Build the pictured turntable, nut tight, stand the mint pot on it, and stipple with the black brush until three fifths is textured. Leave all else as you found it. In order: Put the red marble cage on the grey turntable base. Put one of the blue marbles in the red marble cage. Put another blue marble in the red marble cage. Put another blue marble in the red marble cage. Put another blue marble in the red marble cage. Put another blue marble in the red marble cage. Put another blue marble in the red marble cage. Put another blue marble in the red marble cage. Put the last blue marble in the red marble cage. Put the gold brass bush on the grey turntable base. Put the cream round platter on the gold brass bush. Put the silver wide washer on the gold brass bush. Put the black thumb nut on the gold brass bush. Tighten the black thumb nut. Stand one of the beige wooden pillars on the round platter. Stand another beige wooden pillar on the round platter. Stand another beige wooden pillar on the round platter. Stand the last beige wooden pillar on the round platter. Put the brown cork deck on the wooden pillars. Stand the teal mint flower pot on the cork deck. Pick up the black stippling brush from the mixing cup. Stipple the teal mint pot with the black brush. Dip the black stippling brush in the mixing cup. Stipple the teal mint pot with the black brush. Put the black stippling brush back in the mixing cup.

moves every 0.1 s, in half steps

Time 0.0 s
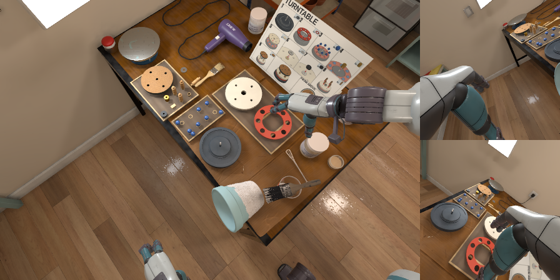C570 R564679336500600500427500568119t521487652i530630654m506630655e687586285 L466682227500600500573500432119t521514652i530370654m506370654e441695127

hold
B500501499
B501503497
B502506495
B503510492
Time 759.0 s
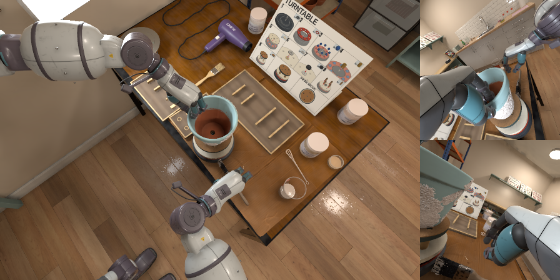C570 R518701291533589531580456542009t521544653i533572655m509573655e526675157 L479672343513599495409514539000t521452652i533433654m508433654e341602337

R519512474471498523500t500498500i500502500m500501500e524478495
R519516472471498523500t500496500i500504500m500504500
R521522471470498521500t500498500i500502500m500502500
R525534471472496521500t500495500i500505500m500505500
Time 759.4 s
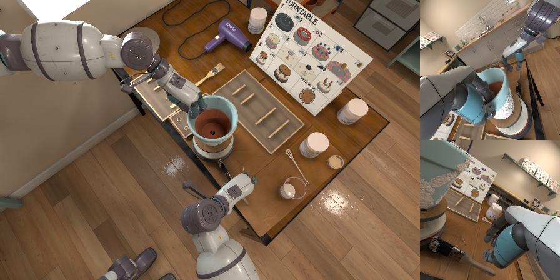C570 R521705284518597513584478550016t521540653i534576655m509576655e530671156 L479672343513599495409514539000t521452652i533433654m508433654e341603337

R527544467474498521500t500498500i500502500m500502500
R529554463476498519500t500495500i500505500m500504500e512488480
R523556467480498514500t500498500i500502500m500502500
R517554478486498510500t500495500i500505500m500505500
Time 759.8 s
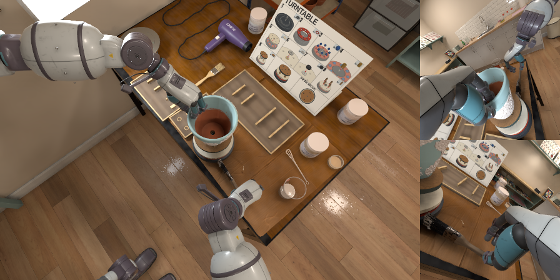C570 R526716277507600498584495554025t521536653i534580655m509580655e532669152 L479672343513599495409514539000t521452652i533433654m508433654e341602337

R508550488492500506500t500493500i500507500m500507500 Lm500510495
R506542496i500506500
R502532502
R500524502e498502498
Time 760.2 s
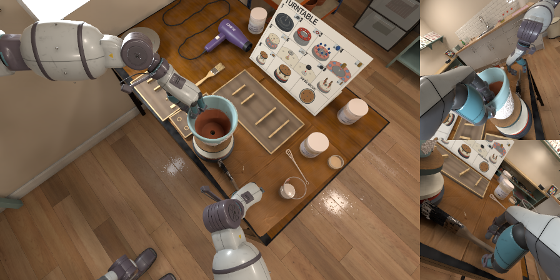C570 R527724276505600495584498553037t521529653i534587655m509587655e530671151 L479672343513599495409514539000t522452652i533433654m510433654e341602337

R500514500
hold
hold
hold
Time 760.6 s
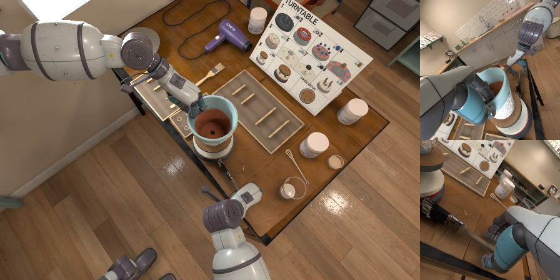C570 R527725276505600496585498553038t521529653i534587655m509587655e530671151 L479672343513599495409514539000t522452652i533433654m510433654e341602337

Rt501503500i500498500m500498500
Rt501506500i500495500m500495500
Rm500495500
R500502500t500501500i500499500m500499500
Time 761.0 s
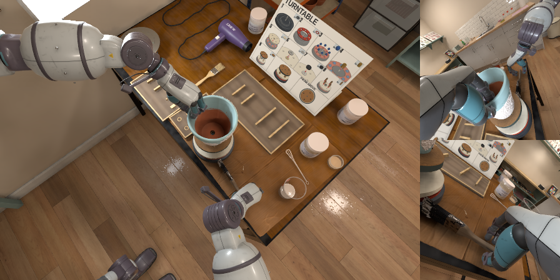C570 R527725276505600496585498553029t522534653i534583655m509583655e530671151 L479672343513599495409514539000t522452652i533433654m510433654e341602337

Rt500505499i500498499m500497499
Rt499500500i500499500m500498500
Rt500503500i500498500
Rt501508498i499495499m500496498
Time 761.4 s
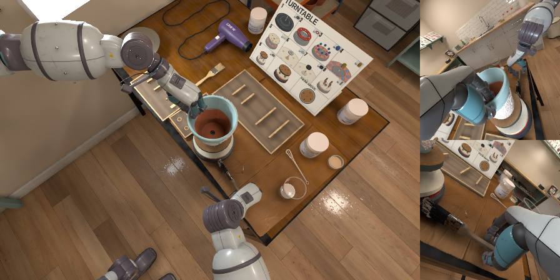C570 R527725276505600496585498553025t521536653i534581654m509581654e530671151 L479672343513599495409514539000t522452652i533433654m510433654e341602337

Rt500500501i500499500m500499500 Lm498510494
Rt500501500i500497500m500496500
Rt499500501i501498501
Ri500500501m500499500
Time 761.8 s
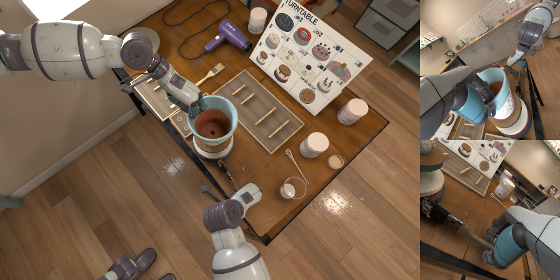C570 R527725276505600496585498553018t522539653i534578655m509577654e530671151 L479672343513599495409514539000t521452652i533433654m509433654e341602337

Rt500509498i499497499m500497499
Rt500499500i500499500m500500501
Rt500504499i500496499m500497499
Rt500497501i501501500m500500501
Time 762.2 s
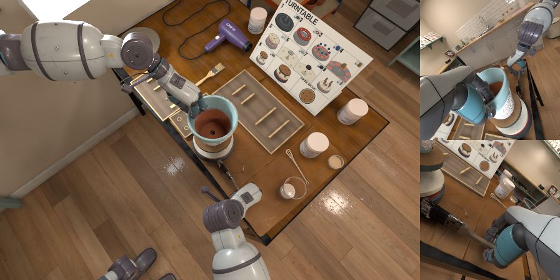C570 R527725276505600496585498553014t521542652i534576654m509576654e530671151 L479672343513599495409514539000t521452652i533433654m509433654e341602337

Rt500502501i500497500m500496500
Rt500502501i500497501m500496501
Rt500504500m500495500
Rt500502500i500495500m500494500
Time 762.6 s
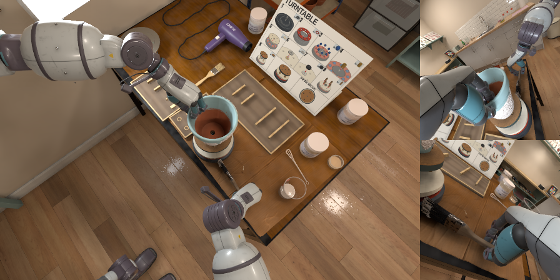C570 R527725276505600496584498553009t521543654i534573655m509572655e530671151 L479672343513599495409514539000t521452652i533433654m509433654e341602337

Ri500498499m500498499
Rt501509497i499496498m499496497
Rt502517494i499494497m499494496
Rt502521493i498491497m499492496
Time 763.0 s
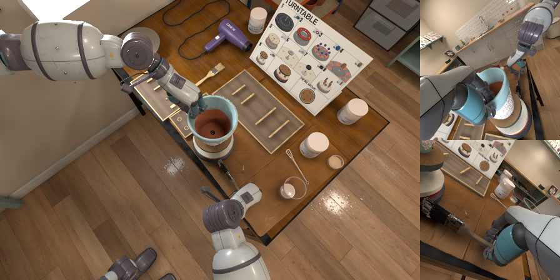C570 R527725276505600496584498553007t522544653i534572654m509571654e530671151 L479672343513599495409514539000t521452652i533433654m509433654e341602337

hold
Rt502518494
R502498498m499491496
R506496494
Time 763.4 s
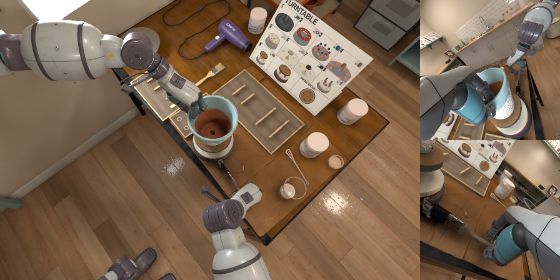C570 R527725276505600496584498553006t521545653i533572655m509571654e530671151 L479672343513599495409514539000t521452652i533433654m509433654e341602337

R510492488
R512490484502500498500
R512484480504500494500
R511482478508500488500
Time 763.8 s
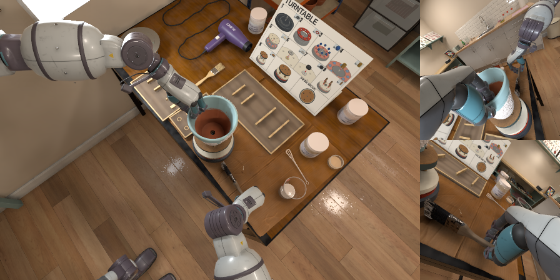C570 R529723272508600497584495553006t521545653i533572655m509571654e531670147 L479672343513599495409514539000t521452652i533433654m509433654e341602337

R513476474512500484500
R511476472514500480500
R511476474514500480500
R509480476512500482500e505492466
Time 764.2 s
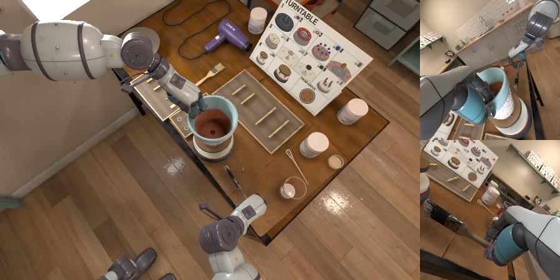C570 R532718267521598506583479552006t521545653i533572655m509571654e532669139 L479672343513599495409514539000t521452652i533433654m509433654e341602337

R512482480510500484500
R508486484508500486500
R504490488506500490500
R502492492506500494500
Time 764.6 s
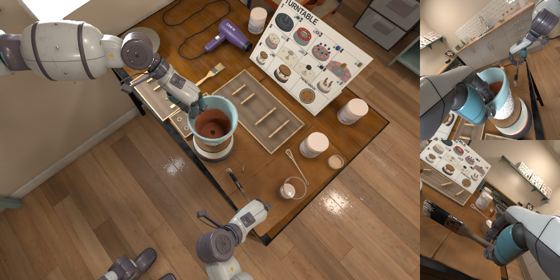C570 R534715264530595511580469551006t521545653i533572655m509571654e532668134 L479672343513599495409514539000t521452652i533433654m509433654e341602337

R502494496504500496500
hold
Li499507497m499511494
hold
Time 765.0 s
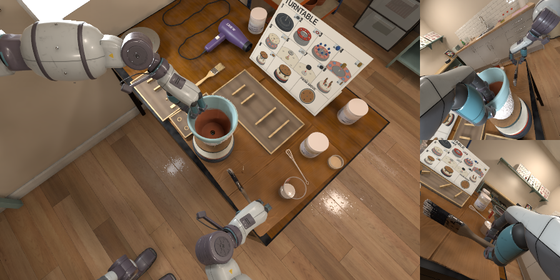C570 R534714264531594512580467551006t521545653i533572655m509571654e532668133 L479672343513599495409514539000t522452652i533433654m509433653e341602337

hold
Re494508498
Re478526493
Re464542489
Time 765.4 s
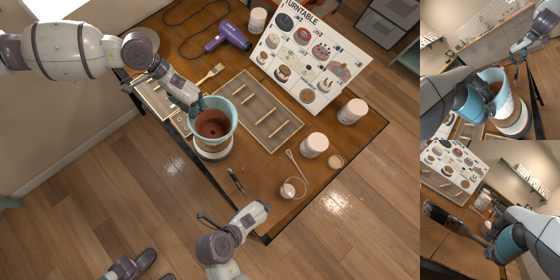C570 R534714264531594512580468551006t521545653i533572655m509571654e531670133 L479672343513599495409514539000t522452652i534433654m510433653e341602337

Re456546489
Re454546489
Re450546491
Rt501518494m500492497e448548491
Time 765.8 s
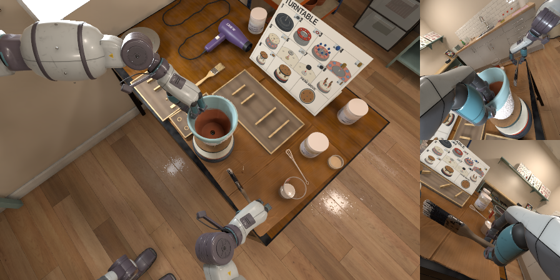C570 R534714264530595512580468551006t521545653i533572655m509571654e522679130 L479672343513599495409514539000t522452652i534433654m510433653e341602337

Re446546493
Re444546495
Re442544497
Re438544500
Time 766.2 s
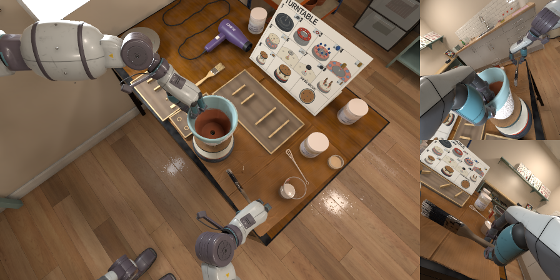C570 R534714264530595512580468551006t521545653i533572655m509571654e511688129 L479672343513599495409514539000t522452652i534433654m510433653e341603337

R502498500502500498500e448534497
R504494498504498496500
R506486496508494494500
R508478494512492490500
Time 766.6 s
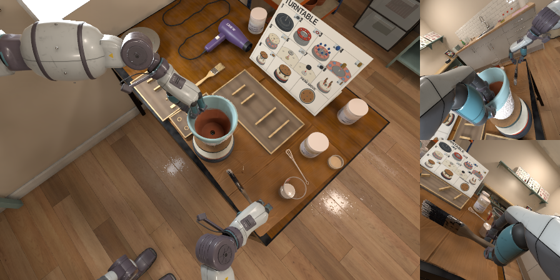C570 R535712264533593516578464552006t521545653i533572655m509571654e505692128 L479672343513599495409514539000t522452652i534433654m510433653e341602337

R510472494516488488500
R512464494518486486500
R514460492522484483500
R514458490524482481500
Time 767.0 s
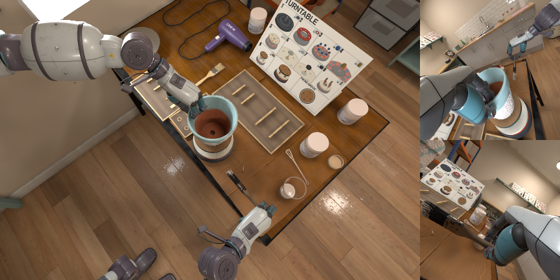C570 R538705263540586531568449553006t521545653i533572655m509571654e507689119 L479672343513599495409514539000t522452652i534433654m510433653e341602337

R518458488524480481500
R522454491524480483500e519466440
R524458493524478485500
R524460495524476485500
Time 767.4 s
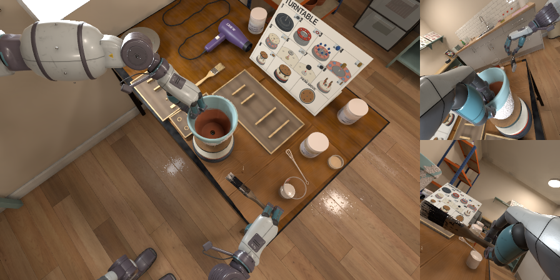C570 R542695262544575550553434553006t521545653i533571655m509571654e510683107 L479672343513599495409514539000t522452652i534433654m510433653e341602337

R524462497524474487500
R528464499524474491500
R530468503522472493500e511474468
R532474503520470496500
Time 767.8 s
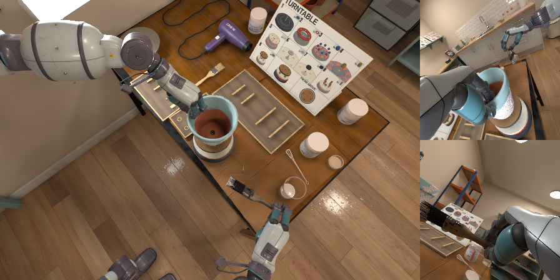C570 R547687263538563568538423551006t521545653i533571654m510571655e512677098 L479672343513599495409514539000t522452652i534433654m510433653e341602337

R536476505518468498500
R538480507516468500500
R538480511514468500500
R538482513512466502500
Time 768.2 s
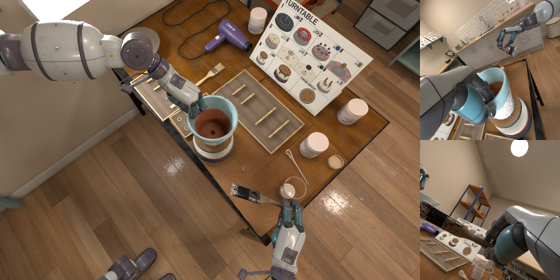C570 R553683265522556580526418550006t521545653i533571654m510571655e512676097 L479672343513599495409514539000t522452652i534433654m510433653e341602337

R538482513512466504500
R538484513512466504500
R536486513512468504500
R538484513512468504500
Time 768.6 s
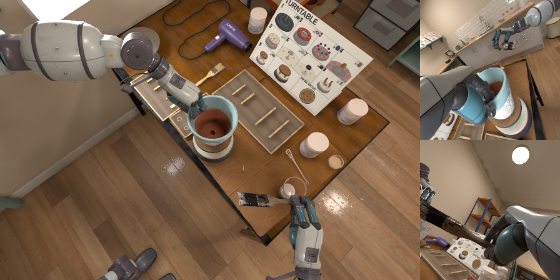C570 R560680268501549587516414548006t521545653i533571654m510571655e511681105 L479672343513599495409514539000t522452652i534433654m510433653e341602337

R538484515512468504500
R538486515512466504500
R536486515510468504500
R536486513508470504500 Li499506498m498512494
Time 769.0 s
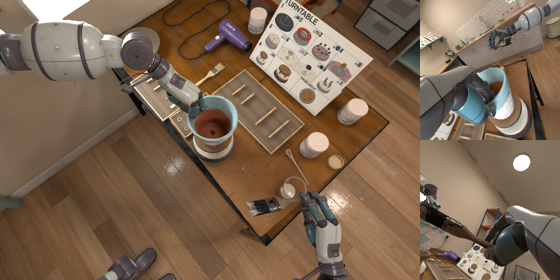C570 R567676270480542589507410544006t520545653i533571654m510571655e516681117 L479672343513599495409514539000t522452652i534433654m510433653e341602337

R530488511508474502500
R524492509506478502500
R516494508504484502500t503518494m499491496
R510494508502488502500
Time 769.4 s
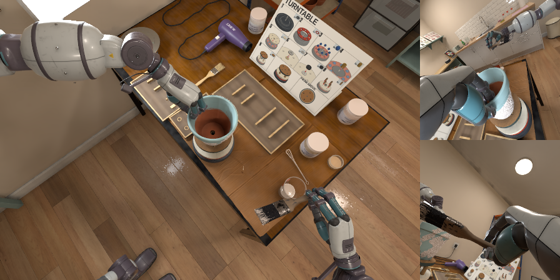C570 R571675272467538587502409541006t521545653i533571654m510571655e522678128 L479672343513599495409514539000t522452652i534433654m509433654e341602337

R506496504502494500500
R504498502
hold
hold
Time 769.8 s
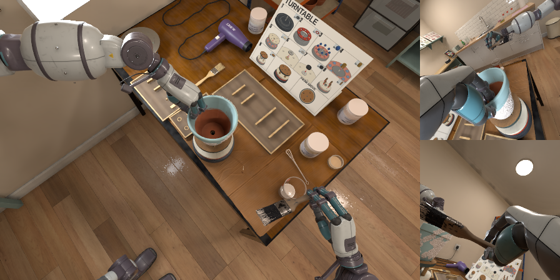C570 R571674272466537586501408540006t521545653i533571654m510571655e523678130 L479672343513599495409514539000t522452652i534433654m509433654e341602337

R500498500498500502500
R502502502500500502500 Lt501491497i499503499m499506497
R506504504504502502500e490512514 Lt500499500i500501500m500501500
R510510508506504502500 Lt500501500i500499500m500499500
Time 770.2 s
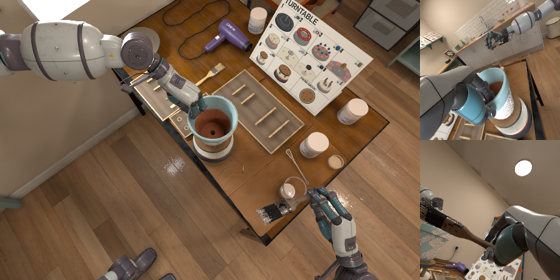C570 R572674273466535587502408538006t521545653i533571654m510571655e523678131 L479672343513599495409514539000t522453653i534432654m509433654e341602337

R512512512510506502500
R516516516512506502500
R520520520516508502500
R525522521518510502500 L500498500t500503500i500496500m500496500
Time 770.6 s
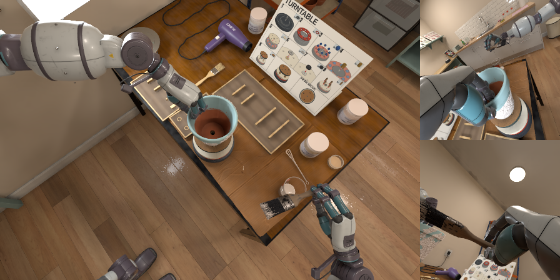C570 R575677276469528591505405531006t521545653i533571654m510571655e519682138 L479672343513599495409514539002t522454652i534431654m509432654e341602337

R527524523520512502500 L500494500t500509500i500490500m500489500
R529524523520512502500 L498486500t500505500i500494500m500494500
R527526523520512502500 L498478500t500506500i500494500m500494500
R525528521520510502500 L500472500i500498500
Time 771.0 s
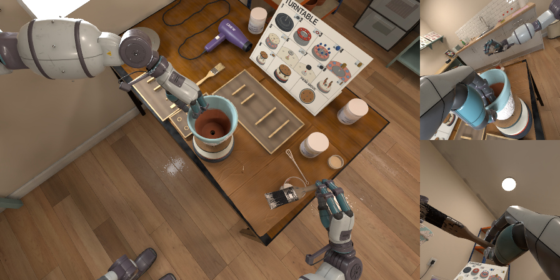C570 R581681280476515596507402517006t521545653i533571654m510571655e515685151 L478670343513599495409514539016t522460652i534424654m509424654e341602337

R525528521520510504500 L502466500t500506501i500495501m500495501
R527528521518512504500t504518494m499490495 L502460500
R524534519516512502500 L502456498t500507500i500494500m500494500
R520536514512508502500 L502460498t500504500i500497500m500497500
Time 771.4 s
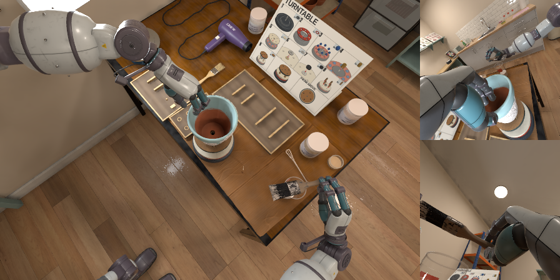C570 R587688284484500599509400501006t521545653i533571654m510571654e513684165 L479661343513599495409514539029t521467653i534418655m509418654e340599337

R510538508508504502500 L500462498t500505500i500495500m500495500
R504536504 L500468500t500502500i500499500m500498500
R502532502 L498474498t500502500i500497500m500497500e500484500
R500524500e506490518 L500480498
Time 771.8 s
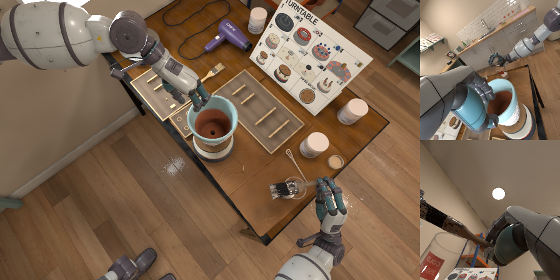C570 R588694285485497599510401498006t521545653i533571654m510571654e515680174 L479655342513599495409514539035t521470653i534415655m509414654e340597337

R500518500 L500486500
R500514500 L500496500
hold
hold
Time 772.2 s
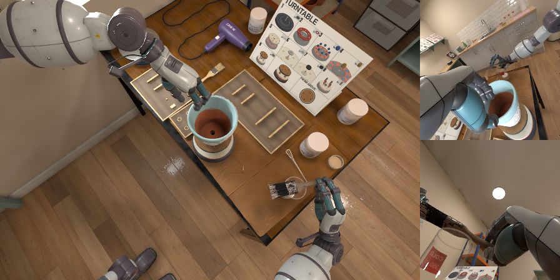C570 R588696285485497599510401499006t521545653i533571654m510571654e516679176 L479654342513599495409514539036t521471653i534413655m509414654e340596337

hold
hold
R500502500
R500506500
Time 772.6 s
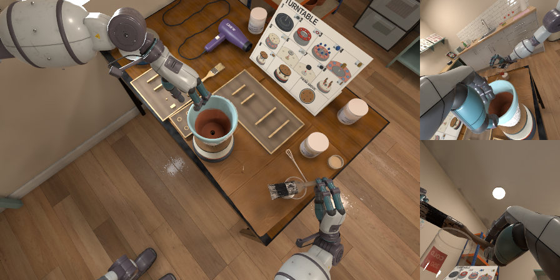C570 R588697285485497599510401499006t521545653i533571654m510571654e516679176 L479654342513599495409514539036t521471653i534413655m509414654e340596337

R500508500
R500508502502500500500
R500510502
R500510502
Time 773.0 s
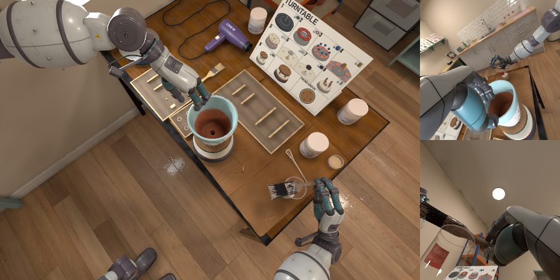C570 R588698285485496599510401498006t521545653i533571654m510571654e517677179 L479654342513599495409514539036t521471653i534413655m509414654e340596337

R502512500500500502500
R500508498
R500506500502500500500
hold
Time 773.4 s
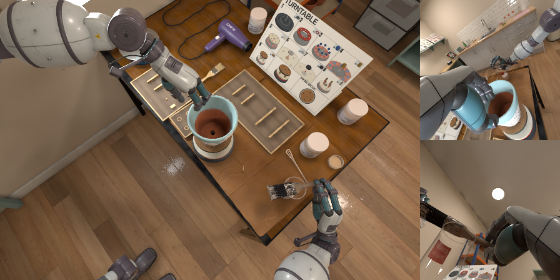C570 R588700285485496599510401497006t521545653i533571654m510571654e518675181 L479654342513599495409514539036t521471653i534413655m509414654e340596337

R502500502
R500502500
hold
hold
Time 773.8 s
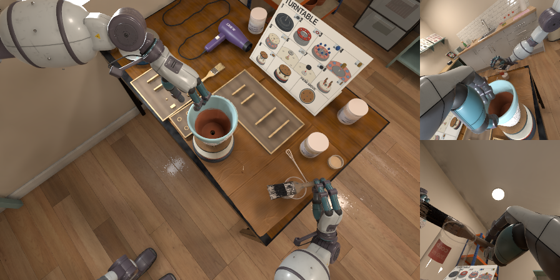C570 R588700285485495599510401497006t521545653i533571654m510571654e519674183 L479654342513599495409514539036t521471653i534413655m509414654e340596337

hold
Rt502509498i500496499m499495498
Rt500501500i500500501m500499500
Rt500499500i500501500m500501500
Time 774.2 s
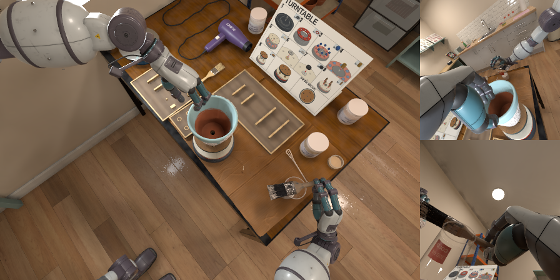C570 R588700285485495599510401497008t521543653i534572655m510572655e519674182 L479654342513599495409514539036t521471653i534413655m509414654e340596337

hold
Rt500500499i500501499m500501499
Rt500499500i500501500m500501500
Rt500499500i500502500m500501500
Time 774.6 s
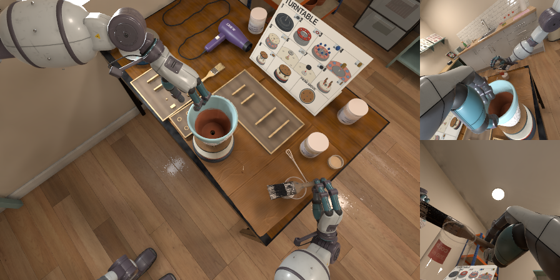C570 R588700285485495599510401497011t521542653i533573655m510573655e519674182 L479654342513599495409514539036t521471653i534413655m509414654e340596337

Rm500501500
Rt500497500i500503500m500503500
Rt500496500i500504500m500505500
hold
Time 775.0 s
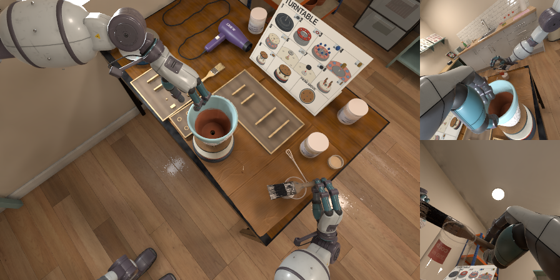C570 R588700285485495599510401497018t521539653i533576655m510577655e519674182 L479654342513599495409514539036t521471653i534413655m509414654e340596337

hold
Rm499501500
hold
Rt501497500i500503500m500503500
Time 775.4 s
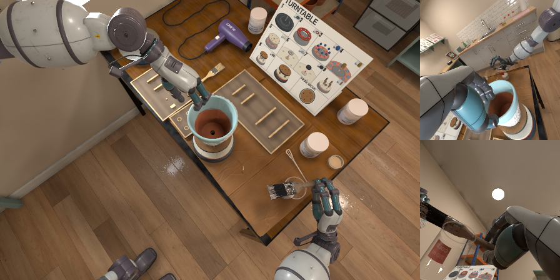C570 R588700285485495599510401497020t521538653i533578655m509579655e519674182 L479654342513599495409514539036t521471653i534413655m509414654e340596337

Rt501496500i500505500m500504500
hold
Rt500498500
hold
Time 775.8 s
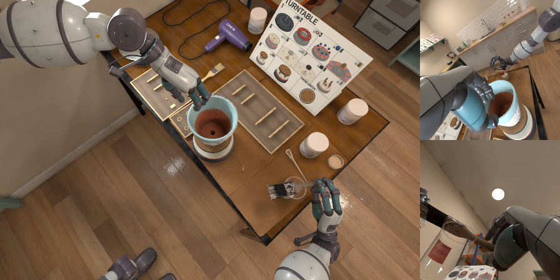C570 R588700285485495599510401497028t522534653i533583655m509582655e519674182 L479654342513599495409514539036t521471653i534413655m509414654e340596337

hold
Rt500497500i500503500m500503500
Rt500494500i500505500m500505500
Rt500495500
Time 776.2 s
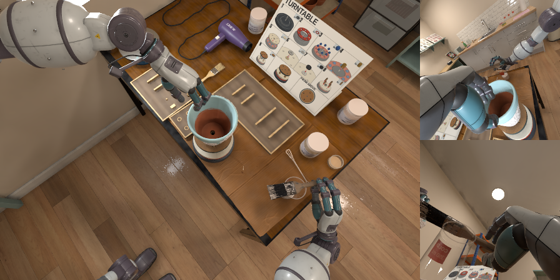C570 R588700285485495599510401497035t521530653i533586655m509586655e519674182 L479654342513599495409514539036t521471653i534413655m509414654e340596337

hold
hold
hold
hold
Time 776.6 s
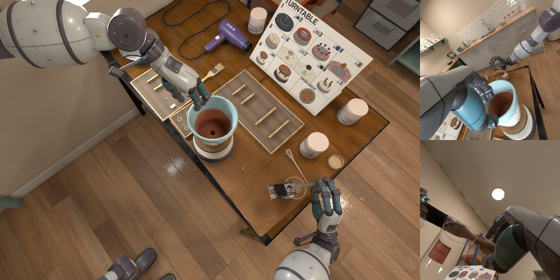C570 R588700285485495599510401497038t521529653i534587655m509587655e519674182 L479654342513599495409514539036t521471653i534413655m509414654e340596337

hold
R502500492t500499500i500501500m500501500 L496496498t500501500i500499500m500499500
R504500484 L490492494m500498500
R505500472t500497500i500503500m500503500 L484484490t500503500i500497500m500497500
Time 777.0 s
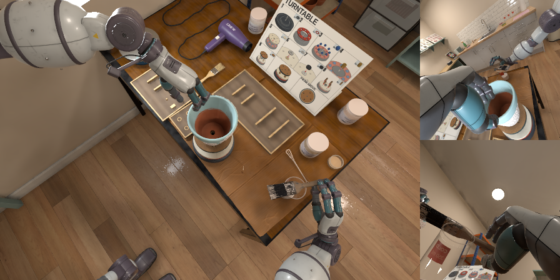C570 R588700284485495599510401497039t521528653i534588655m509588655e518675181 L478653342513599495409514539038t521471653i534413655m509413654e339596337

R503500464t500499500i500501500m500501500 L480480488t500502500i500499499m500499500
R505502452t500496500i500504500m500504500 L474476485t500505500i500496499m500496500
R507498448498502500500t500498500i500501500m500501500 L472474481t500501500i500499500m500499500
R503488444494504498500t500495500i500504500m500504500 L467472479t500504500i500495500m500496500
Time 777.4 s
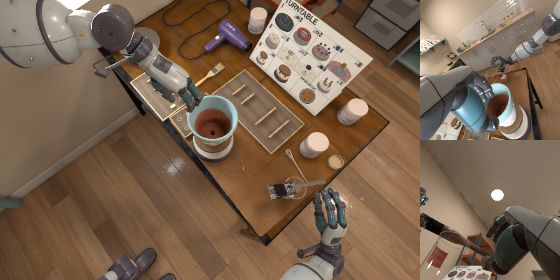C570 R590700274486497599510401498046t521525653i534591655m509591655e516681171 L472648339513599495409514539044t521475653i534409654m509409654e333594335

R493478442488506496500t500499500i500501500m500501500 L463474479498498500500t500502500i500498500m500498500
R483468444484508496500t500496500i500504500m500504500 L459478475498494500500t500505500i499495500m500495500
R477460449482508496500t500499500i500501500m500501500 L455480475500490500500t501502500i500499500m500499500
R475458451480510494500t500496500i500504500m500504500 L455486475500488502500t501504500i500496500m500496500
